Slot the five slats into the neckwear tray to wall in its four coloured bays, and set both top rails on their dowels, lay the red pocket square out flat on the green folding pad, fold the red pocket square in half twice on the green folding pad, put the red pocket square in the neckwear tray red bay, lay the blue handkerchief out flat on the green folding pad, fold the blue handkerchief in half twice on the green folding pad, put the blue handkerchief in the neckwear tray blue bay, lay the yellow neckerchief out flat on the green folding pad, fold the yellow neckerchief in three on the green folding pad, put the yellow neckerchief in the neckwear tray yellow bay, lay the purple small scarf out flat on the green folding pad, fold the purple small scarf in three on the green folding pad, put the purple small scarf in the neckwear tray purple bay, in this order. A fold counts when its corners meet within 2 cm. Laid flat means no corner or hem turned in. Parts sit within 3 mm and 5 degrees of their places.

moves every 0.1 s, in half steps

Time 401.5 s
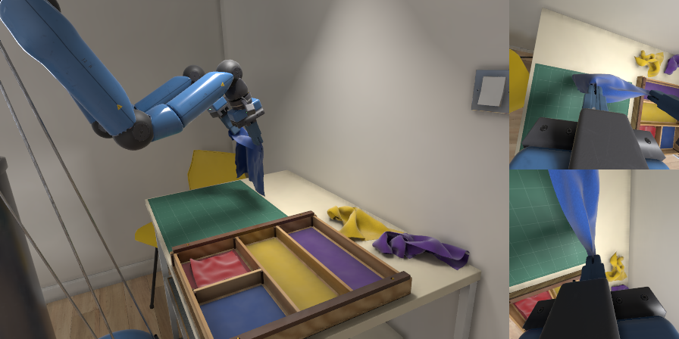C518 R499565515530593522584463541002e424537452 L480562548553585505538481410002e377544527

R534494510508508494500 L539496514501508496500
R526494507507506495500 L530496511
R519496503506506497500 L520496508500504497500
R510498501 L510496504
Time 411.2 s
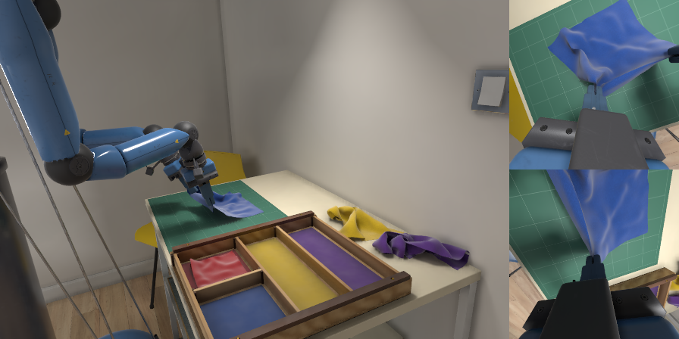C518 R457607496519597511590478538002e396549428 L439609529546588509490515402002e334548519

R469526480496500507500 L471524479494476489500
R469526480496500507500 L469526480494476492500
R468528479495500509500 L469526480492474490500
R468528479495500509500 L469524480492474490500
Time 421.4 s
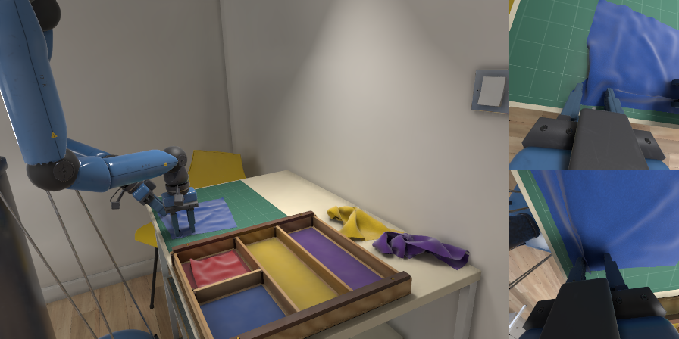C518 R438624484501600500592499540037e390549422 L413622523555580523541499409042e312542530

R500490500
R503478500
R511472502500500503500
R520472505
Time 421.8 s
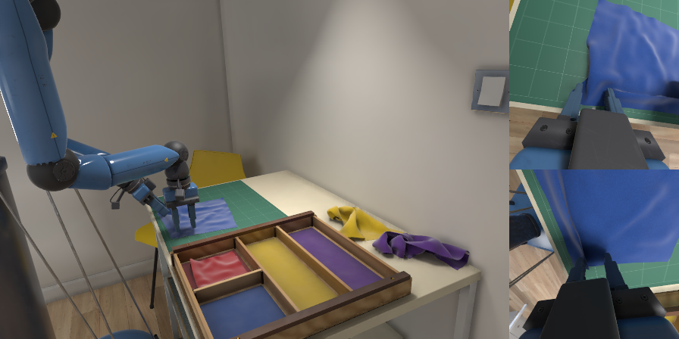C518 R439619484500600500592500540037e390549422 L413622523555580524541499409043e312542530

R533478508500502500500
R546488512500504500500
R553496516500506500500
R557500514500506500500
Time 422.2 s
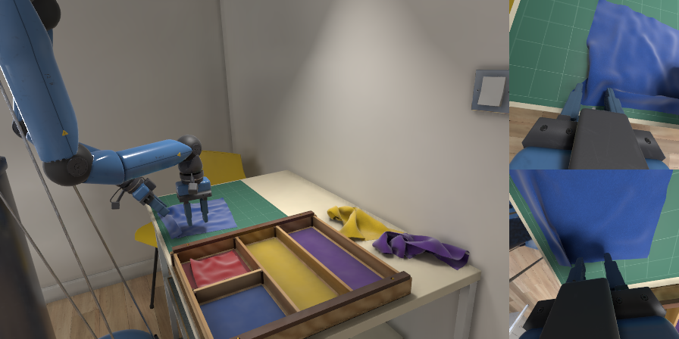C518 R449617487499600501593500537037e395549427 L413622523555580524541499409042e312542530

R557500514500506500500
R556500516
R554504514499504499500
R550508513499506499500
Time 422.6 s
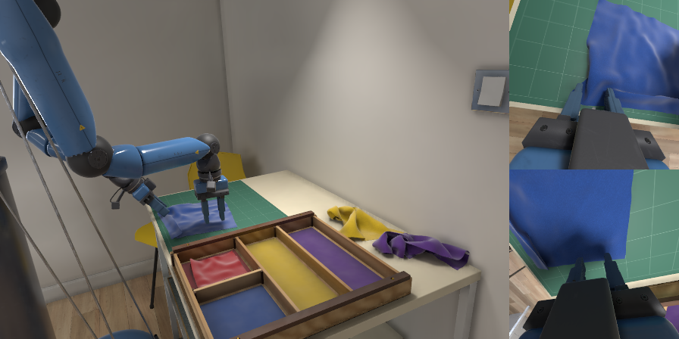C518 R462618490499600500594500533037e404547435 L413622523555580524541499409042e312542530

R539514511500506500500
R526520507500506500500
R516522503500506500500
R509518502
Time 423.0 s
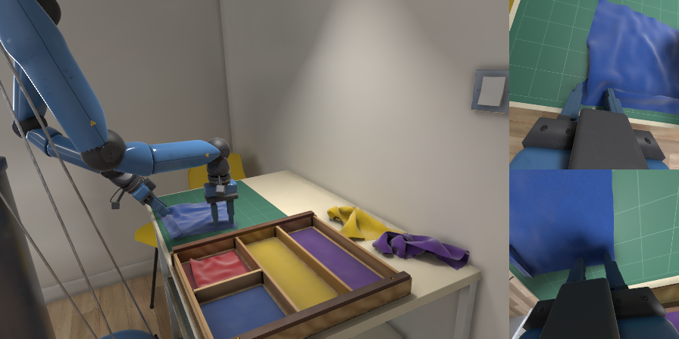C518 R467622491499600500596501529037e410545439 L413622523555580524541499409042e312542530

R503512500501502499500
hold
hold
hold
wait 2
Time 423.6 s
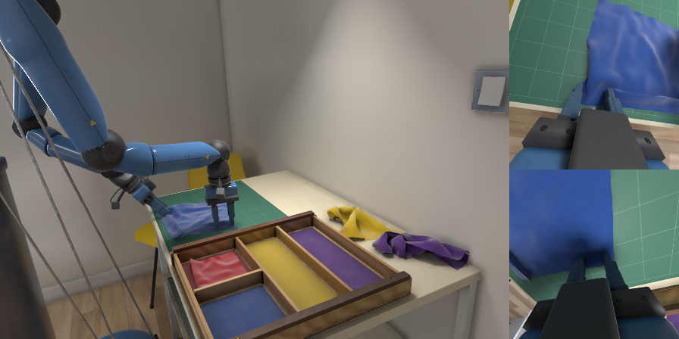C518 R467623491500600501596500528037e410545439 L413622523555580524541499409042e312542530

R500502500
R500504500 L500502500
R501504501
R501504501
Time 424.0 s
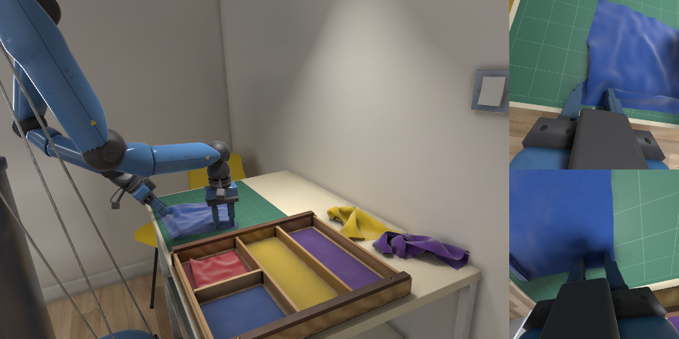C518 R467624492500600501596500528037e410545439 L413622523555580523541499409042e312542530

R500504500 L500504500
R500504500
hold
hold
L499502501
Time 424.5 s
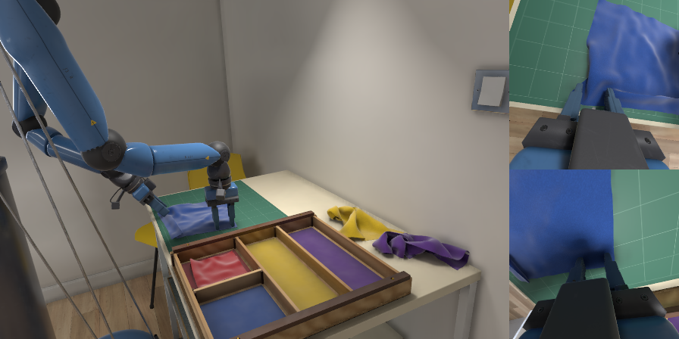C518 R467624492500600501596500528037e410545440 L413622523555580523541499409043e312542530

R503504500 L497504503
R506504500 L496504504
R508504500 L495504506
R510504501 L496504507
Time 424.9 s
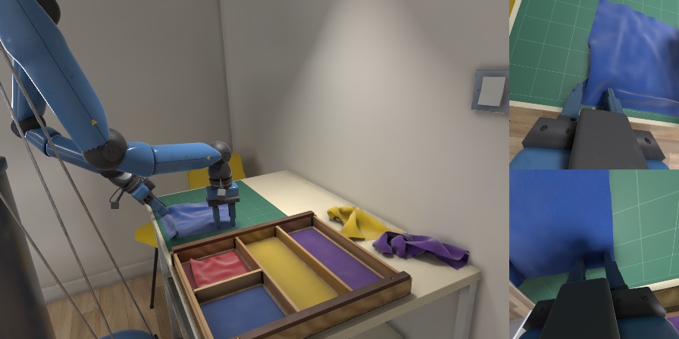C518 R468624491500600501596500528037e411545440 L413622524555580523541499409042e311541530

R508504500 L497504506
R508504500 L497502506
R508504500 L497504506
R507504501 L497504506
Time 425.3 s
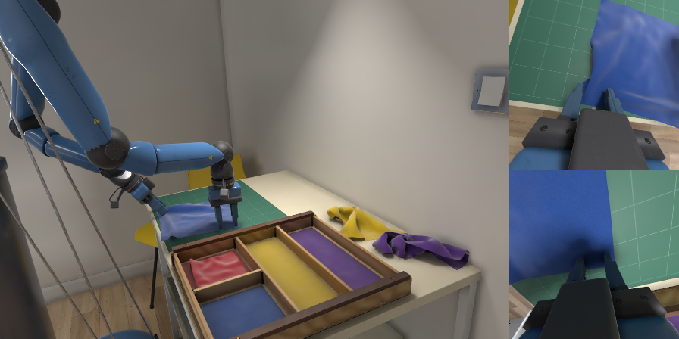C518 R470624492500600501596500529037e412544441 L412622525555580523541499409042e310541529

R508504500 L495504506
hold
hold
hold
hold
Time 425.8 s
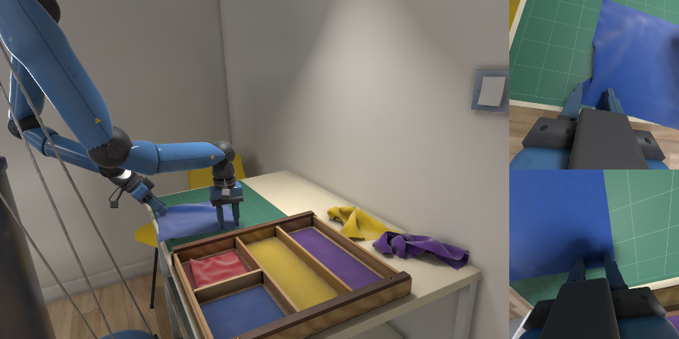C518 R471624492500600501596500529037e413544441 L412622525555580523541498409042e309541528

R503504503
R506504508
R508502512
R508502512
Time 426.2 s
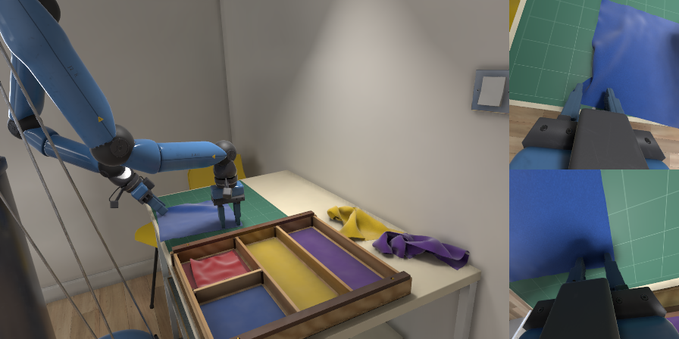C518 R472624493500600501596500529037e414543442 L412622525555580523541499409042e309541528

R506504514
R506502514
R506502514
R506502514
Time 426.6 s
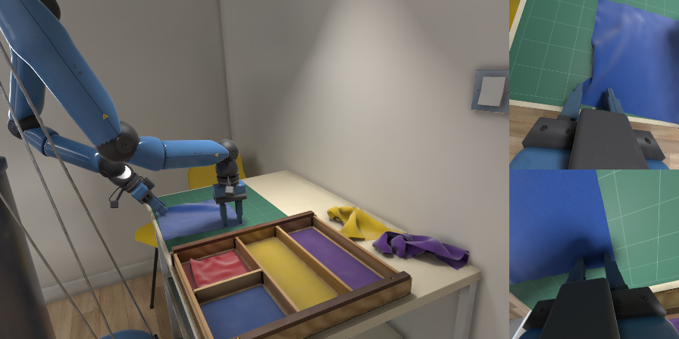C518 R473624496500600501596500528037e416542445 L412622525555580523541499409042e309541529

R506502514
R506504514
R506504511
hold
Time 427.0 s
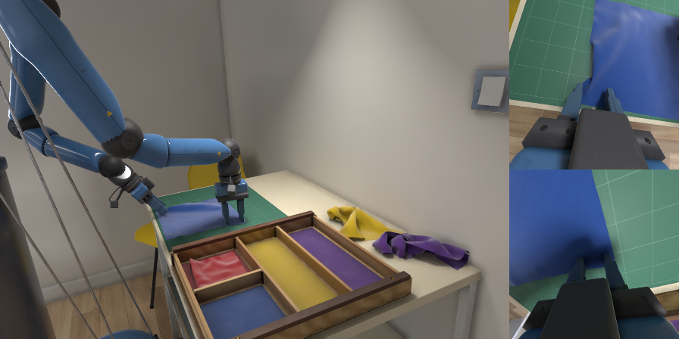C518 R474624498500600501596500528037e419541447 L412622525555580523541499409042e309541529

hold
hold
R500488503500498500500
R498476509500496500490
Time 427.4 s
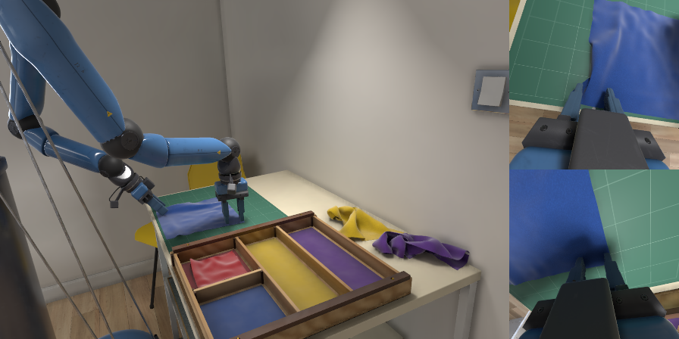C518 R474623499500600501596500529037e418541447 L412622525555580523541499409042e309541529

R494470519501490499463
R489470527500484497500
R484478542503480494500
R480488555505474494500
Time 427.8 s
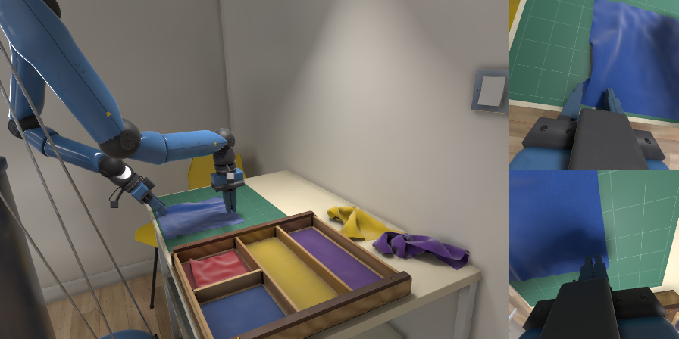C518 R472618505502600502592497539006e416541448 L412622525555580523541499409042e309541529

R477494561507472493500
R476496562507472493500
R476498562507470493500
R476496562507470493500
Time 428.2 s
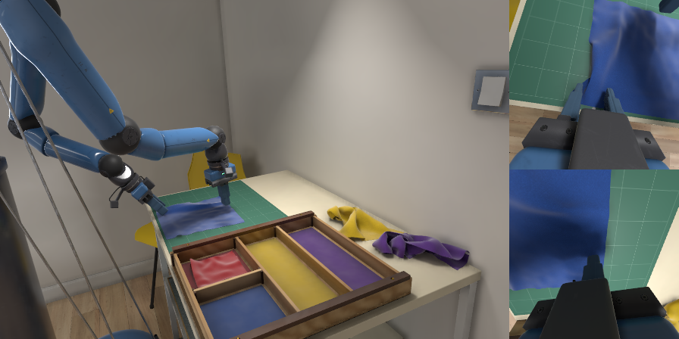C518 R466617520507599508579489561000e415540453 L412622525555580523541499409042e309541529

R476496562507472493500
R477496561508472494500
R480498555508474494500
R484498547505478494500
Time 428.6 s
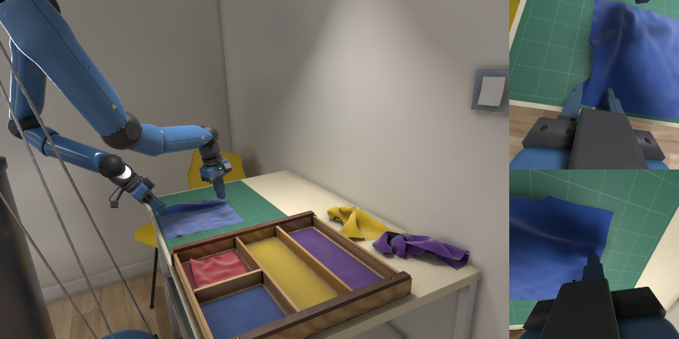C518 R462616533510598515564482575000e414538458 L412622525555580523541499409042e309541529

R486498536504484496500
R491498524503488497500
R495500512
hold
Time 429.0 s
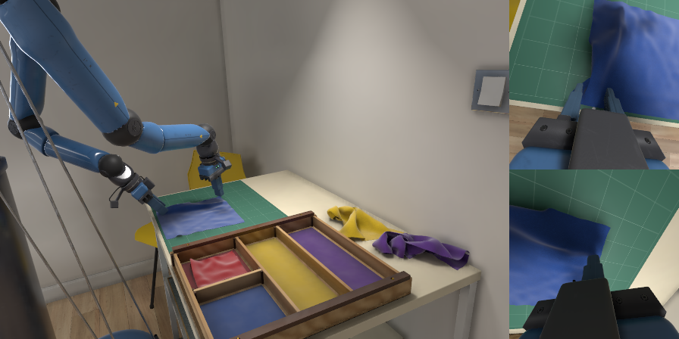C518 R460616537511598517558480579000e414536461 L412622525555580523541499409042e309541529

R500500500
hold
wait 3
R499502507
R495506514503500500500
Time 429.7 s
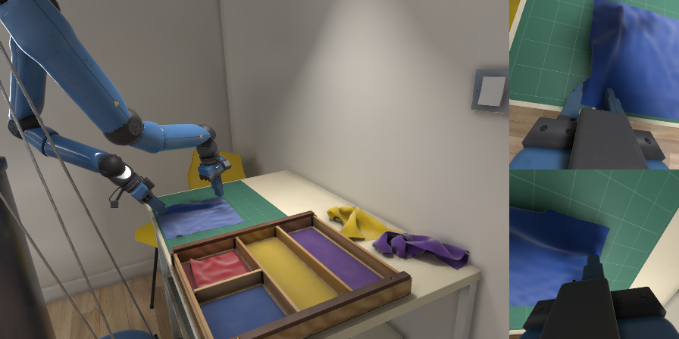C518 R460616538511598518558479579000e414536462 L412622525555580523541499409042e309541529

R494510524
R490512532501500499500
R489510536503500497500
R490512532504500498500
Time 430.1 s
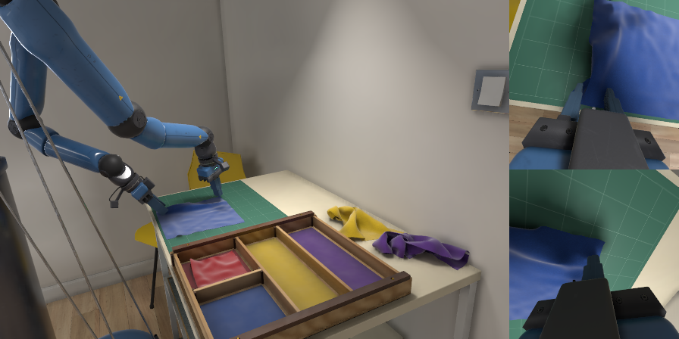C518 R458619545512597520558477578000e415533467 L412622525555580523541499409042e309541529

R493516529
R494518527503500500500
R497516516
R499512504
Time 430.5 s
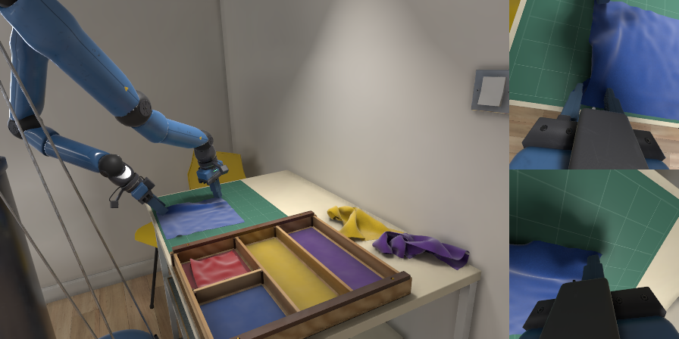C518 R457622549512597521558476578000e417527474 L412622525555580523541499409042e309541529

R500506500
hold
hold
hold
R500502500
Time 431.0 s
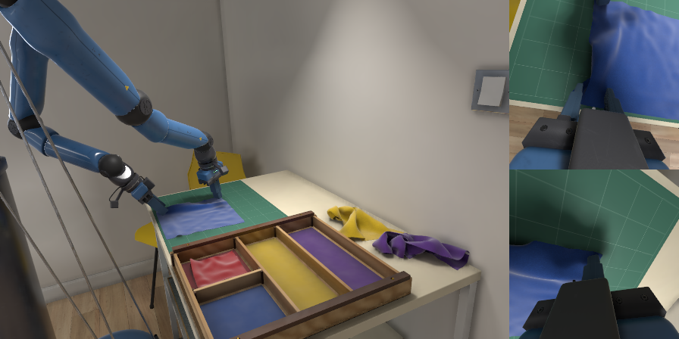C518 R457623549512597521558476578000e418526475 L412622525555580523541499409042e309541529

R500504500
R500504500
R500504500 L499502501
R500506500
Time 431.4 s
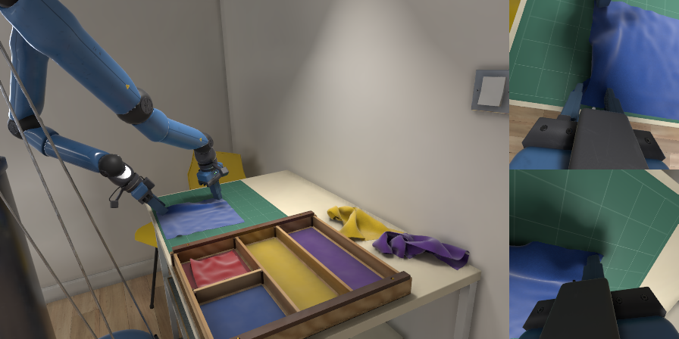C518 R457624549512597521558476578000e418525476 L412622526555580523541499409042e309541528

L499504501
R500506500
hold
R499504499
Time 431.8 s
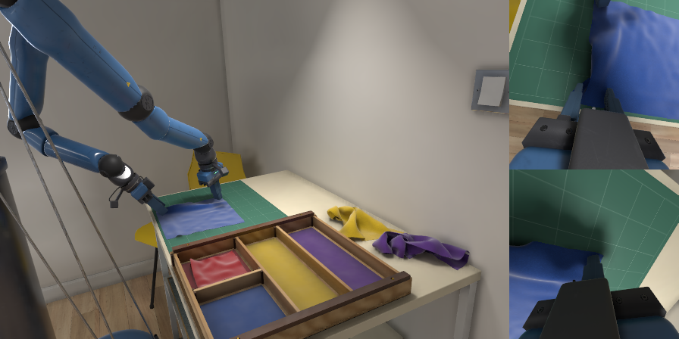C518 R457624549512597521558476578000e419524477 L411622526555580523541499409042e309541528

hold
L500504500
hold
hold
R503504503
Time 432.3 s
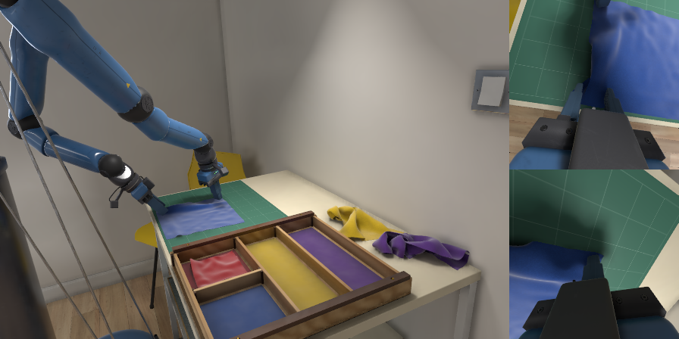C518 R457624549512597521558476578000e419525477 L411622526555580523541499409042e309541528

R505504507
R506504508
R504502504500500500500
hold
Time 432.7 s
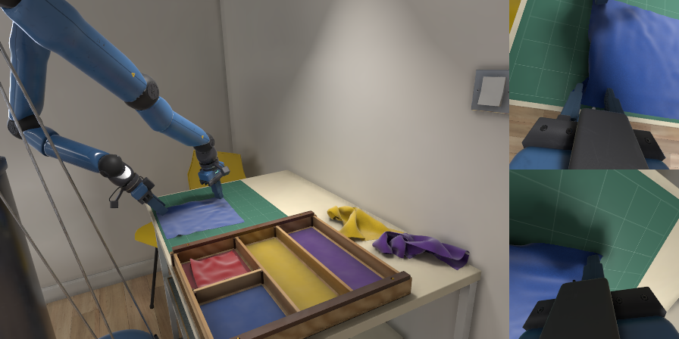C518 R458624551512597521558476578000e422517483 L411622526555580524541499409042e309541528

hold
hold
Re511472521
R500502500e505490507 L499496501
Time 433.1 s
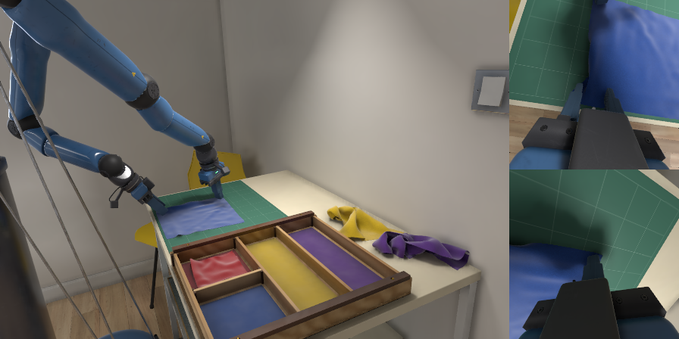C518 R458624551513597521558475578000e423515484 L411622525555580524541499409043e309541528

R501496499e483548463 L499484501
R498486493 L501472501500504503500
R495476487 L503466500502508504500
R495472482500502500500 L502468504505512507500
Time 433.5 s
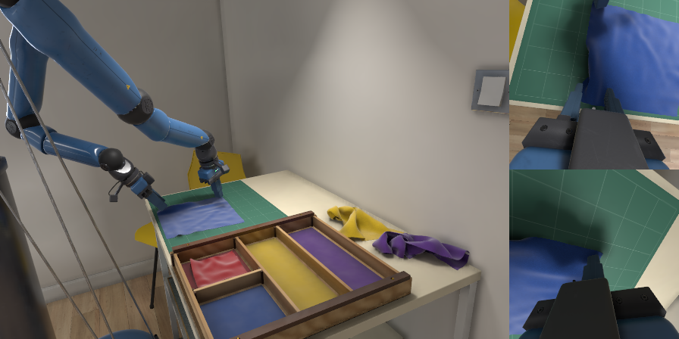C518 R457621550512597521558476578000e418527474 L412617526554581522538500408043e307540528

R496472478499504501500 L503476511506518511500
R496476475499504501500 L505484515508522515500
R497482473497506503500 L506486514508524515500
R499488469497506503500 L506488514508524515500
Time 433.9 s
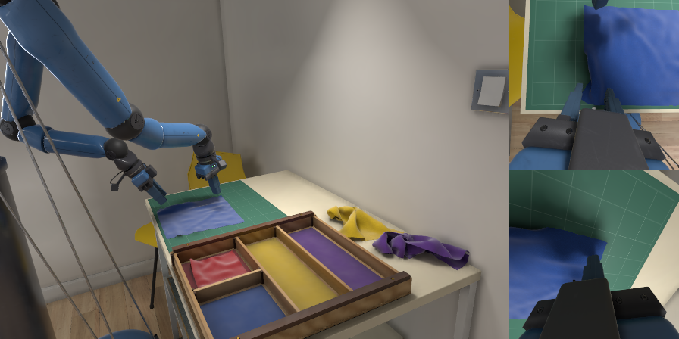C518 R456616545512597520560477576000e414534466 L412613528550585519525507403043e307540522

R501488466497508503500 L505490515509524517500
R500490462496508504540 L505488515509526517503
R498490463496508504500 L505488515509526517500
R498490463497508503500 L505488515511524515500
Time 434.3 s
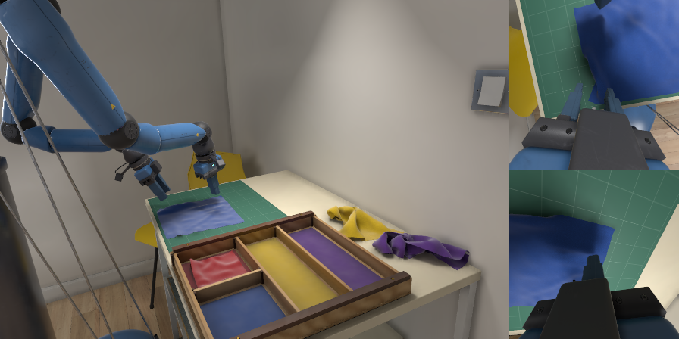C518 R456613536510598516566481573000e412538459 L414611532541590515502516401043e311542517

R500492462497508503500 L504488517508524515500
R500492462496508504500 L506490514508526515497
R500492465496508504500 L508494510506526514500
R500492465496510504500 L510496507503526514500
